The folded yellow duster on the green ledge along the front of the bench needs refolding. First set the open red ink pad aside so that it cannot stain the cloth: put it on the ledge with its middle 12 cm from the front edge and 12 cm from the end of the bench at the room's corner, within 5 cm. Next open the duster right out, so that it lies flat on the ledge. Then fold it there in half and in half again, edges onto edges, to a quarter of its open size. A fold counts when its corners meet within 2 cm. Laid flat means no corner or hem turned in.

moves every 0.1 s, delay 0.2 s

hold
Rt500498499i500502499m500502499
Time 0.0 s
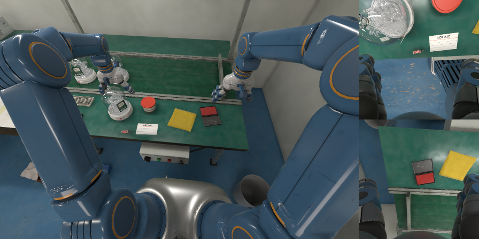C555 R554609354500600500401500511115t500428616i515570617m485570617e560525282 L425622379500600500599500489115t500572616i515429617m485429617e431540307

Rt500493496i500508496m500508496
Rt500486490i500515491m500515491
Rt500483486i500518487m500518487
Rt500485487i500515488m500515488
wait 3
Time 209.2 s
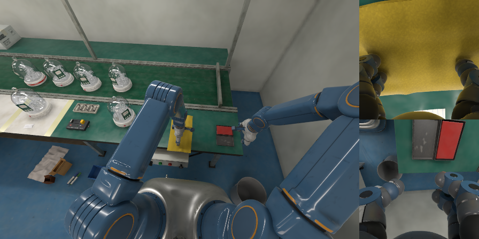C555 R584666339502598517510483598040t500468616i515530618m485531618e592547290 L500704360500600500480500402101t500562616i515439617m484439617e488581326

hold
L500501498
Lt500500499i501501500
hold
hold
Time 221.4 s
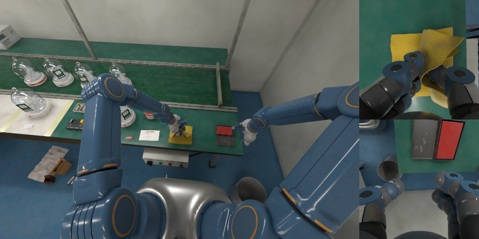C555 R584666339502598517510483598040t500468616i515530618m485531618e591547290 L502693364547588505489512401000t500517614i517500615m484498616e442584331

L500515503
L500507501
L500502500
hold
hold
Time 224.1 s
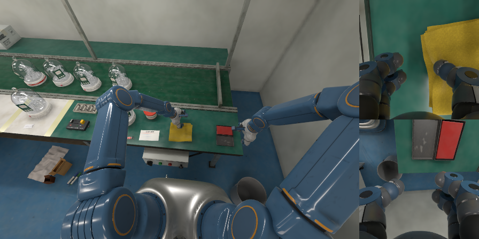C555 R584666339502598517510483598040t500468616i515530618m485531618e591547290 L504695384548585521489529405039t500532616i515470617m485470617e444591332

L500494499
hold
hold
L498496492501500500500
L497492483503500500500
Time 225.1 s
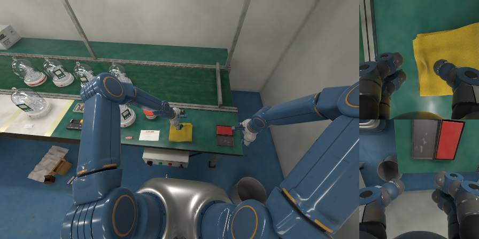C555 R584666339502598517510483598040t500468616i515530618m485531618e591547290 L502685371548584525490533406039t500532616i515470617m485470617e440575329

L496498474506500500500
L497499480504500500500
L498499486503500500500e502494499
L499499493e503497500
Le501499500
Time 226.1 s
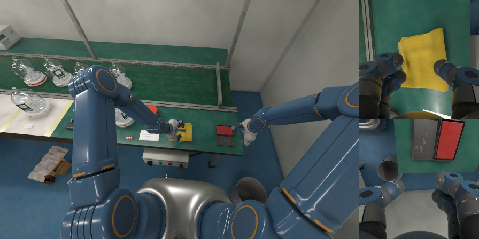C555 R584666339502598517510483598040t500468616i515530618m485531618e591547290 L500683356549580534491543410039t500532616i515470617m485470617e440572328

L508528521487492500500t500494500i500505500m500505500
L505529516491494500500t500494500i500505500m500505500
L502527511496497500500i500503500m500505500
L500521506t500498499i500502499m500501499
L500513503500500500500t500495498i500505499m500504499
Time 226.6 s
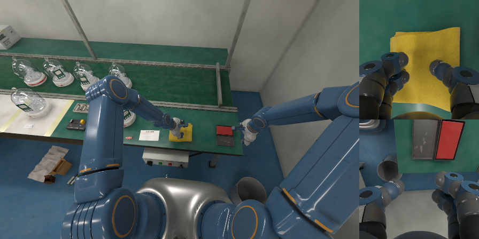C555 R584666339502598517510483598040t500468616i515530618m485531618e591547290 L503698365546586523502525403025t500524616i515477617m485476617e444587332

L500506501t500498500i500501500m500501500
Lt500500501m500502500
Lt500502501
Lm500501500
Lt500506500i500497500m500498500
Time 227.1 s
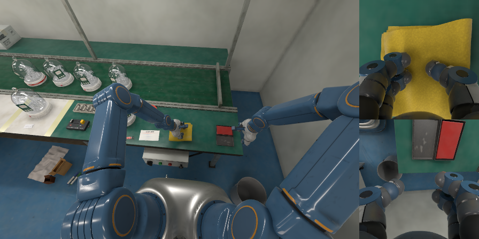C555 R584666339502598517510483598040t500468616i515530618m485531618e591547290 L503703367546586523502525403019t500521615i515480617m485479617e444590332

L500501499499500500500t500512500i500491500m500492500
L500501500498501500500t500520500i500486500m500487500
L500501501497502500500t500527499i500482500m500482500
L500501501497502500500t500533497i500480500m500480500
L500502501497502501500t500532496i500483500m500483500
L500503502497502501500t500528496m500484500
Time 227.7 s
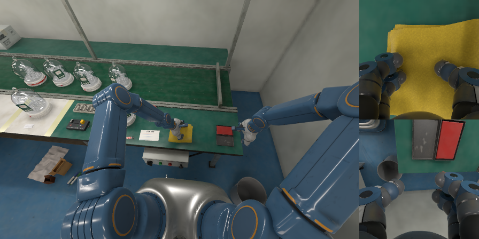C555 R584666339502598517510483598040t500468616i515530618m485531618e591547290 L503703368547586519500521402053t500540614i515464617m485465617e444591332

L501503502497501500500m500492500
L500503502498501500500t500511498
L500502502499501500500t500503501
L501501503499501501500t500498502m500501500
L501500503499501501500t500494503
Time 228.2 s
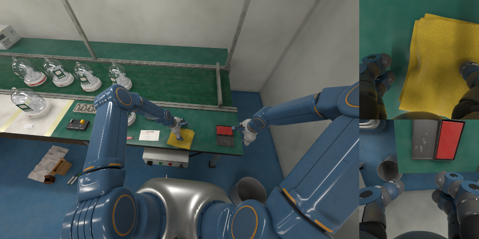C555 R584666339502598517510483598040t500468616i515530618m485531618e591547290 L503703369547588513498515401091t500566611i515453617m485452617e444592332

L500500503499501500500t500490504
L500500503t500488504
L500500504500501500500t500487503
L501501504t500487502
L501501504500501500500t500488501
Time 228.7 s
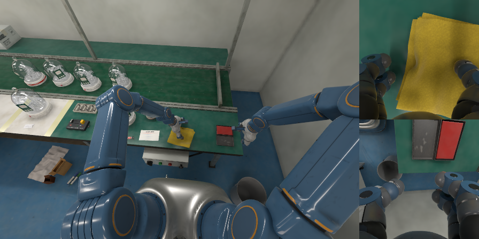C555 R584666339502598517510482598040t500468616i515530618m485531618e592547290 L504703371546588509496512401082t500557615i515453617m485453617e445593333

L500501503t500490501
L500502503500501500500
L500501503t500495500
L501501503500500501500t500497500
L501501503t500499500
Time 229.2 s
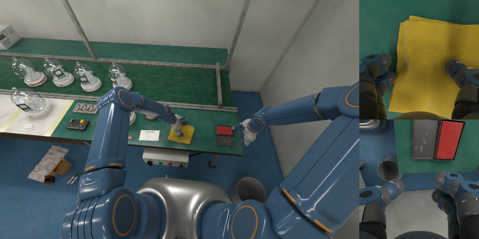C555 R584666339502598517510482598040t500468616i515530618m485531618e591547290 L504703373546588507495511401070t500546616i515453617m485453617e445595333

L500501502500500500500
Lt500501500
Lt500502500
Lt500503499
L500501500
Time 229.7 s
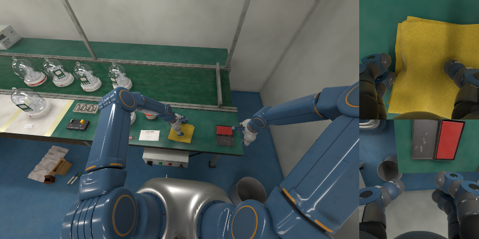C555 R584666339502598517510483598040t500468616i515530618m485531618e591547290 L504703374546589506495510401071t500546616i515453617m485453617e446595333

L500499500t500503499
L500491499500501500500t500503500
L500482500499502500500t500503500
L500476500498503500500t500501500
L500474499498503500500
L501478499499503500500
L501485500
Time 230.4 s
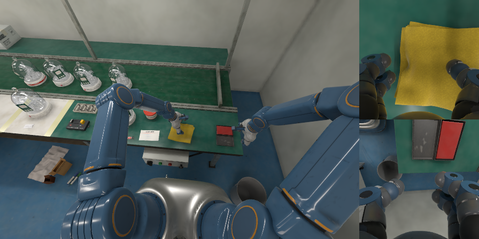C555 R584666339502598517510483598040t500468616i515530618m485531618e591547290 L504695373546589503491508401074t500549616i515453617m485453617e445588332

L500492500499501501500
hold
L500499500500500500500
hold
L498500500
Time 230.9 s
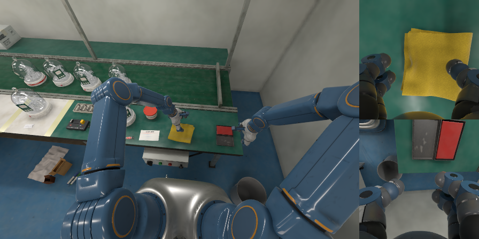C555 R584666339502598517510483598040t500468616i515530618m485531618e591547290 L504689374545589501489507401074t500549615i515453617m485453617e446585332

L489500501
L480500502
L473499502
L471500502
L476500502
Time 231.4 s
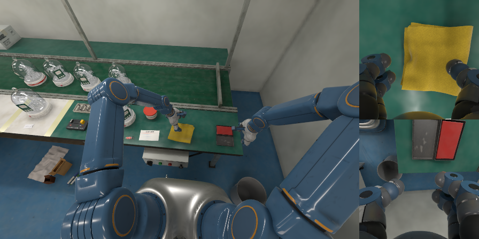C555 R584666339502598517510483598040t500468616i515530618m485531618e591547290 L498690374546589501489507401074t500549615i515453617m485453617e440585331

L483500502
L492499501
hold
hold
hold
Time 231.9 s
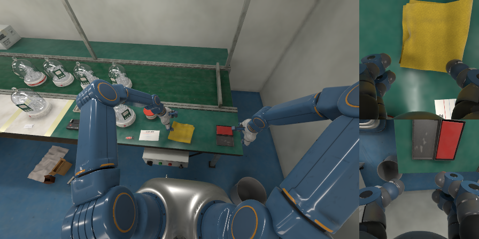C555 R584666339502598517510483598040t500468616i515530618m485531618e592547290 L489689375546589501489507401074t500549615i515453617m485453617e435585330

hold
L508501496500504500500t500501500i500499500m500499500
L518501493499508500500
L528501490498512501500
L534502488498515501500i500499500
L537502486498517501500
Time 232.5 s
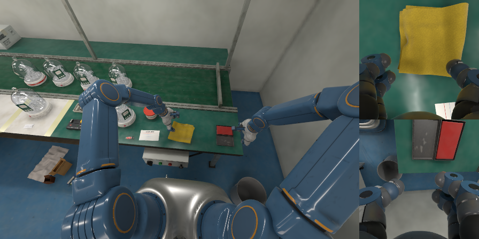C555 R584666339502598517510483598040t500468616i515530618m485531618e592547290 L494690373545589497481506402075t500549615i515452617m485452617e440586331

L537502486498517500500
L536503486498516500500
L532506488498515501500
L525512491499510501500
L518518494500505500500
